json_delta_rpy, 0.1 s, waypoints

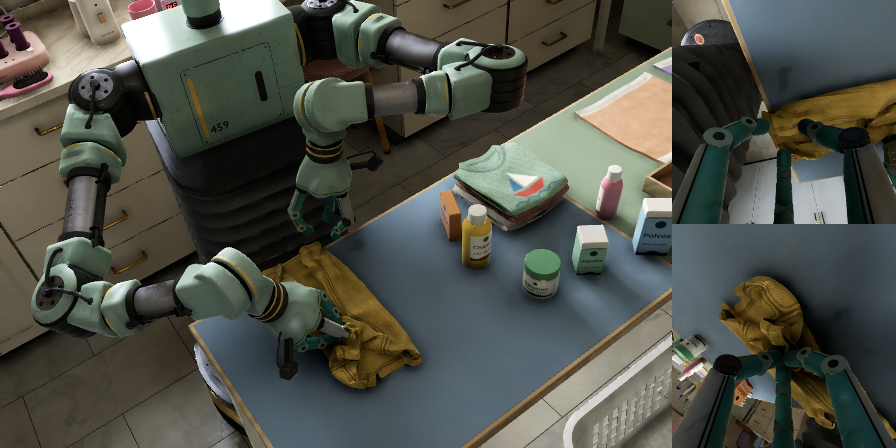R 522 -26 863, 0 55 -84, -87 -41 -27, 4, tips 0 -11 143, 8 3 143, -9 4 143. L 332 47 900, 2 -17 -99, 92 38 -4, 37, tips 0 27 146, 23 -13 147, -23 -13 146. Base. Camera 1124 -199 1704, -68 23 -70, 43 89 -12

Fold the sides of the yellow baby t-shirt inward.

{"right": {"position": {"x": 0.5, "y": 1.5, "z": 0.7}, "rotation": {"roll": -0.1, "pitch": 0.1, "yaw": 0.0}, "grip": 0.00, "thumb": {"thumb_x": 0.0, "thumb_y": 8.0, "thumb_z": -3.0}, "index": {"index_x": -11.0, "index_y": -5.0, "index_z": -6.0}, "middle": {"middle_x": 11.0, "middle_y": -6.0, "middle_z": -6.0}}, "left": {"position": {"x": 0.2, "y": 0.8, "z": 0.1}, "thumb": {"thumb_x": 0.0, "thumb_y": -0.8, "thumb_z": 0.0}, "index": {"index_x": -0.8, "index_y": 0.4, "index_z": -0.6}, "middle": {"middle_x": 0.8, "middle_y": -0.1, "middle_z": -0.1}}}
